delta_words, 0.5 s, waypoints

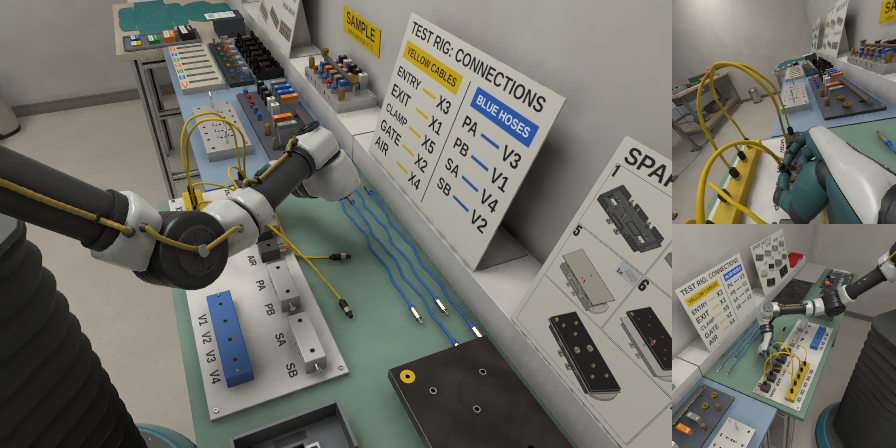R -177 559 754, -78 62 -9, -13 -1 99, 2, tips 17 35 105, 18 58 108, 6 46 62, -10 44 55, -22 42 51. Base. Camera 1480, 0 64 77, 100 0 0

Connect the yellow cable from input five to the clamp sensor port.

R left 7 down 8 near 1 tipnear 1 cw 2 tipright 3 close 2t501508497i502491494m500500499r500499501l501500499 B500500500
